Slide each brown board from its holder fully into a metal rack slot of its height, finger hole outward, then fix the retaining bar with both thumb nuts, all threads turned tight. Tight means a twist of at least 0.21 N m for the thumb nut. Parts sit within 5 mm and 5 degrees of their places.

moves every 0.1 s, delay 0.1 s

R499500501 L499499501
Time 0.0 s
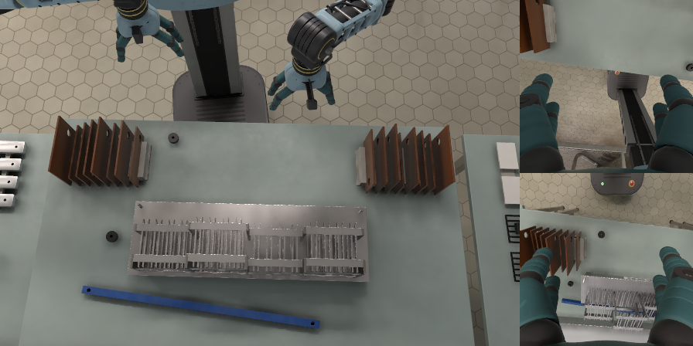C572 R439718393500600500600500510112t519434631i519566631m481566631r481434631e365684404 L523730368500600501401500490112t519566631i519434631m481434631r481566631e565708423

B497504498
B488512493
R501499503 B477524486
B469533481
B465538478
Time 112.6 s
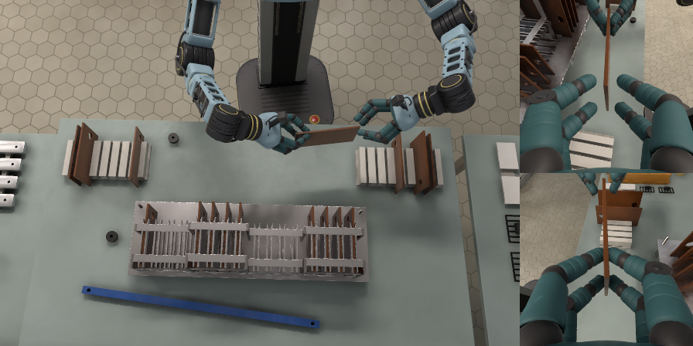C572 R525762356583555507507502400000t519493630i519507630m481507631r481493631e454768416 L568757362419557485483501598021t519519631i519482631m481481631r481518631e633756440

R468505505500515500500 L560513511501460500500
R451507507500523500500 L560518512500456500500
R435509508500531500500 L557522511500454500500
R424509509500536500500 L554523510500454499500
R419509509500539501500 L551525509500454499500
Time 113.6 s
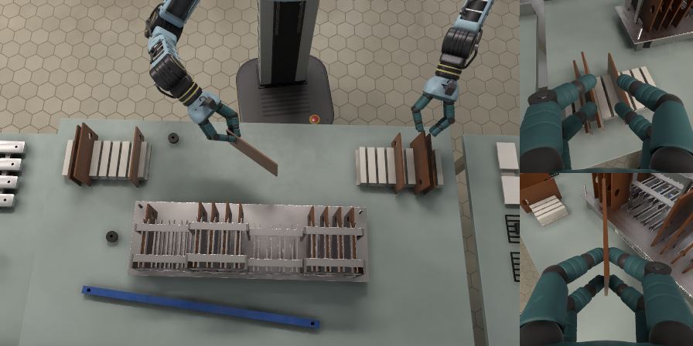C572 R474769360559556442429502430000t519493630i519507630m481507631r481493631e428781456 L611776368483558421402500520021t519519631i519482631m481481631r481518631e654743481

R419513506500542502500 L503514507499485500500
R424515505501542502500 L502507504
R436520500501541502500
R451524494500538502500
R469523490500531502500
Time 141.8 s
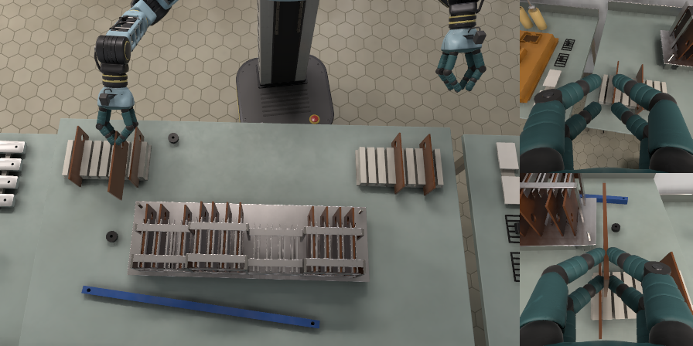C572 R414769358494559419400498506000t518493630i519507631m481506630r481492630e422777467 L623748385509558419401500489011t519514631i519487631m481486631r481514631e640772478

R574527497
R561528498e516514500
R546522499
R529514500
R515506501499499500500
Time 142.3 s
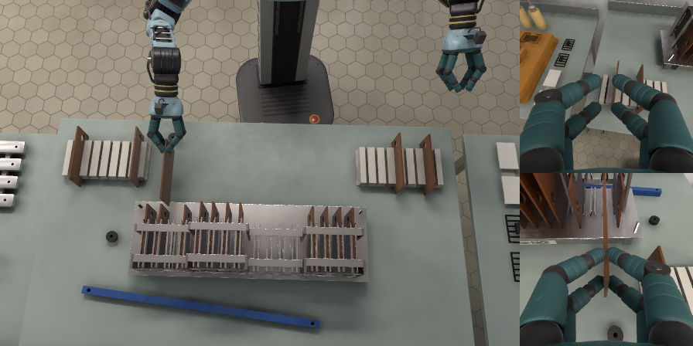C572 R440779356494558419400498506000t518493630i519507631m481506630r481492630e428783467 L623748385509558419401500489011t519514631i519487631m481486631r481514631e640772478

R506502501
hold
hold
hold
R501503494
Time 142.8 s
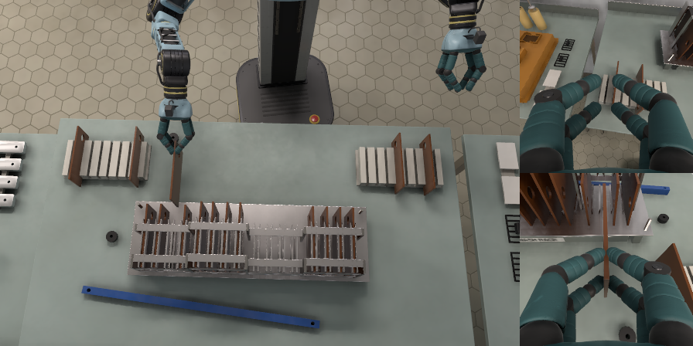C572 R443780356495558419400498505000t518493630i519507631m481506630r481492630e428783467 L623748385509557419401499489011t519514631i519487631m481486631r481514631e640772478

R503507486
R504509477
R504509472
R503506470t500523486i500464472
R502503470
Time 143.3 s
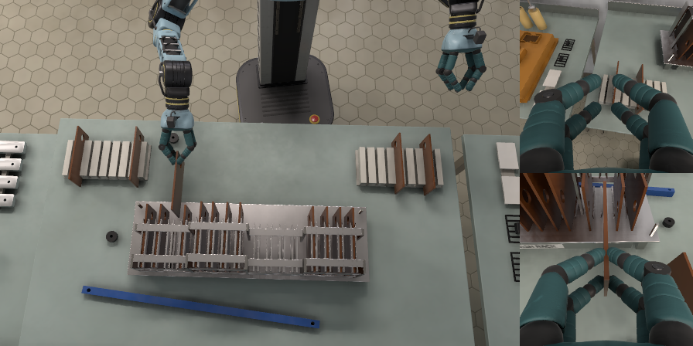C572 R444783347494557418400498505000t518493630i519507631m481506630r481492630e430783460 L623748385509557419401499489011t519514631i519487631m481486631r481514631e640772478

R501501470e503495471
R500501469
R498502462
R497502455
R497503450
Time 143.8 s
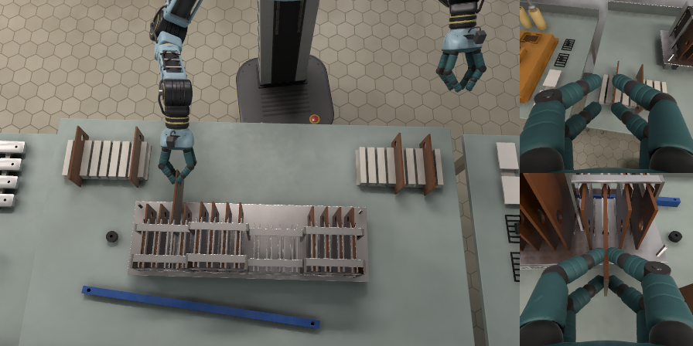C572 R444783333494557418400498505000t518493630i519507631m481506630r481492630e433781447 L623748385509557419401499489011t519514631i519487631m481486631r481514631e640772478

R498503449
R500503456
R500503466
R500503476
R500503483
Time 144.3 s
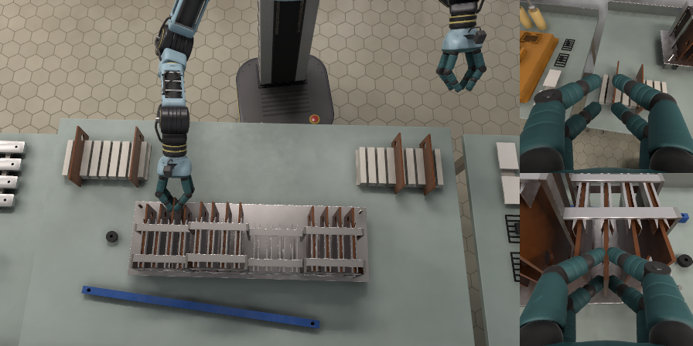C572 R444783317494557418400498505000t518493630i519507631m481506630r481492630e439777433 L623748385509557419401499489011t519514631i519487631m481486631r481514631e640772478

R500503489
hold
hold
hold
hold
R501503500501500501500t500517491i500471480m500473483r500527483
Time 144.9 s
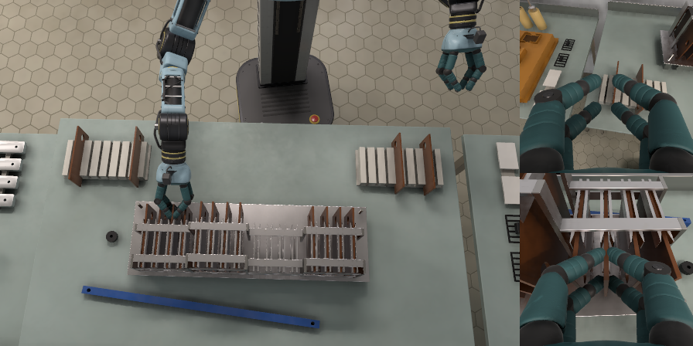C572 R444783314494557418400498505000t518493630i519507631m481506630r481492630e440776431 L623748385509557419401499489011t519514631i519487631m481486631r481514631e640772478

Rt500506498i500489495m500490496r500510496
Rt500499500i500501500m500501500r500499500
R501503500501500500500t500497500i500503500m500503500r500497500
Rt500495500i500504500m500504500r500495500
Rt500489501i500510499m500509500r500491500
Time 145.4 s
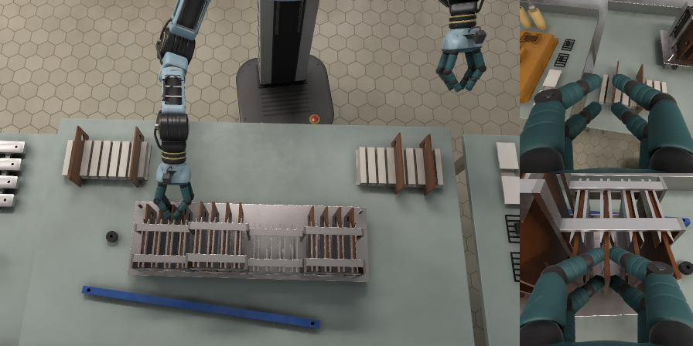C572 R443783314494557418400497505003t519492629i519511631m481510630r481489630e440776431 L623748385509557419401500489011t519514631i519487631m481486631r481514631e640772478

Rt500487501i500510499m500510500r500493500
Rt500485502i500511500m500507501r500493501
R503503500t500485503i500511501m500506501r500492502
Rt499485503i500511502m500507502r500492502
R503504501t499485503m500507502r500491502
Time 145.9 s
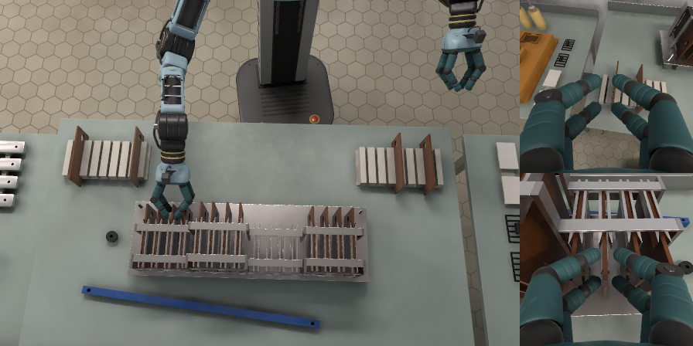C572 R443782314494557418400498506014t519485629i519516629m481514630r481485630e440776431 L622748385509557419401500489011t519514631i519487631m481486631r481514631e640772478

R503504506t499485503i500510502m500508502r500491502
R504503514501499500500t499485503i500510502m500509502r500490502e492504512
R505500530501498499500t499492503i500505502m500506502r500494502
R505496546500498498500t500501500i500496499m500493498r500507498
R503483557t500509497i500484495m500480493r500520493
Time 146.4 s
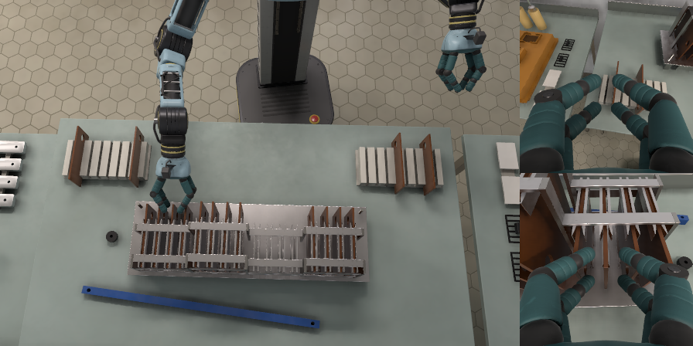C572 R444781321496558418400500505025t519480631i519521631m481520632r481479631e436778437 L623749384509558419401500489011t519514631i519487631m481486631r481514631e640772478

R499466559500498499500t500516493i500474489m500472487r500528487
R494452557t500513495i500481492m500481491r500519491
R490445554501497500500t500493504i500510505m500513505r500488505e474489522
R486444556501495500500t500490505m500513505
R484447559501492500500
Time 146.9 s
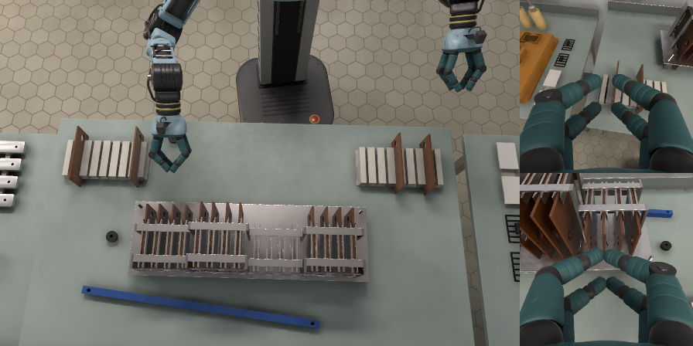C572 R442764344499557418400501502011t519485630i519512629m481512630r481488629e427777449 L623748385508557419401499489011t519514631i519487631m481486631r481514631e640772478

R485453560500491500500i500507502
R487460556500491501500
R490470544501493501500
R494479531501495501500
R496488518
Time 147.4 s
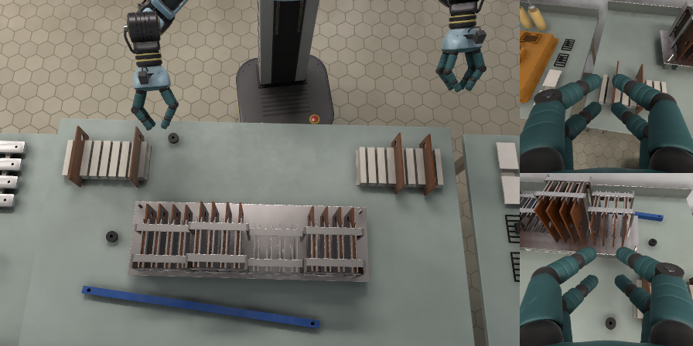C572 R436749364508557418400501491020t519482631i519519631m481518631r481482631e422776457 L623748385508557419401499489011t519514631i519487631m481486631r481514631e640772478

hold
hold
R500499503
hold
hold
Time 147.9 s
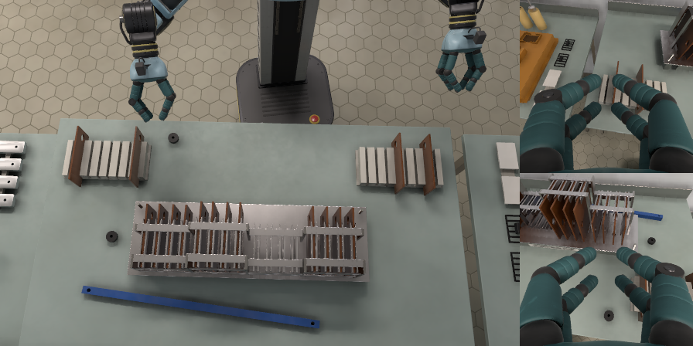C572 R436747366508557418400500490021t519482631i519519631m481518631r481482631e422776457 L623748385509557419401500489011t519514631i519487631m481486631r481514631e640772478

B500498495
B501492481
B503485465
B503482456
B503483459
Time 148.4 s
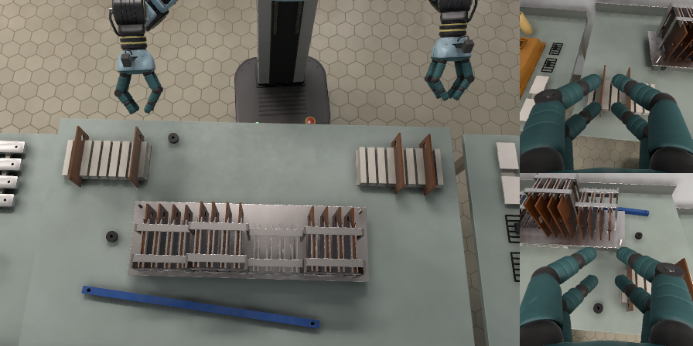C572 R420747373501557418400500499021t519482631i519519631m481518631r481482631e414776466 L607749375501558418400499498011t519514631i519487631m481486631r481514631e633772466

B502489473
hold
hold
hold
hold
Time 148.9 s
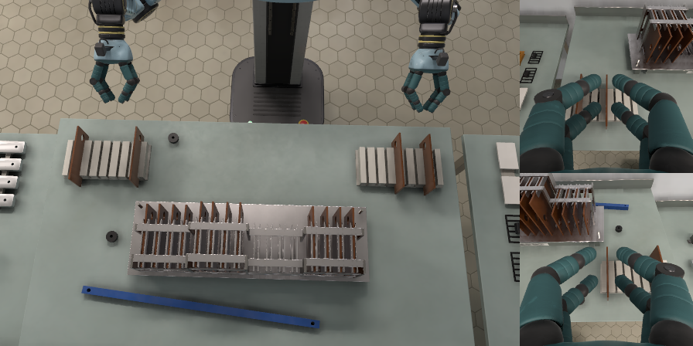C572 R412747378497557418400500504021t519482631i519519631m481518631r481482631e410776470 L600749371497557418400499503011t519514631i519487631m481486631r481514631e629772461

hold
hold
hold
hold
hold
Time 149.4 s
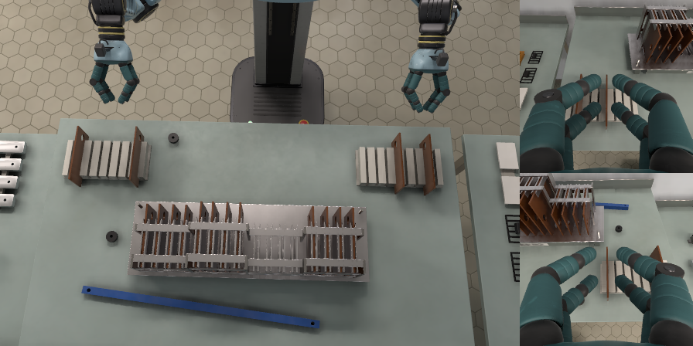C572 R411747377497557418400500504021t519482631i519519631m481518631r481482631e410776470 L599748371497557418400500503011t519514631i519487631m481486631r481514631e629772461

hold
hold
hold
R500504501e500504500 L500504501e500504500
R500511501e500512500 L500511501e500512500
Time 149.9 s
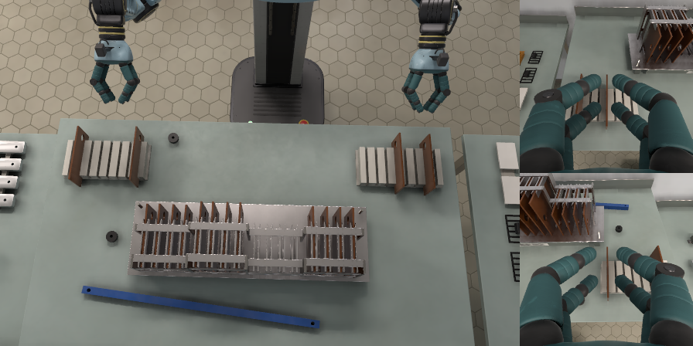C572 R411748377497557418400500504021t519482631i519519631m481518631r481482631e410776470 L599749371497557418400500503011t519514631i519487631m481486631r481514631e629772461

R500519501e500519500 L500519501e500519500
R500522501e499522499 L500522501e500522499
R500518501e499519499 L500518501e501519499
hold
hold
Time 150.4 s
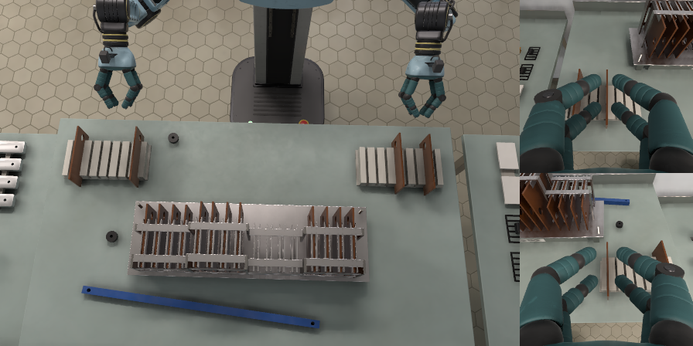C572 R411755377497557418400500504021t519482631i519519631m481518631r481482631e410783470 L599756371497557418400499503011t519514631i519487631m481486631r481514631e629779461

hold
hold
L501507501
L500517501
L499533500500500499500
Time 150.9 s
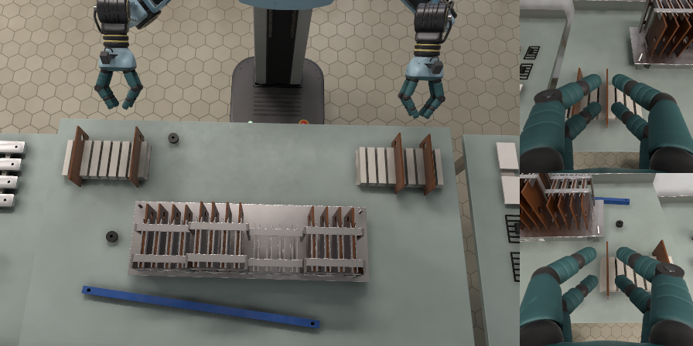C572 R411755377497557418400500504021t519482631i519519631m481518631r481482631e410783470 L599758370497557418400499503011t519514631i519487631m481486631r481514631e628781462

L498547499500499499500
L498560499
L498566501500499499500e481519544
L499564502500499498500e482514541
L499557503e485509535
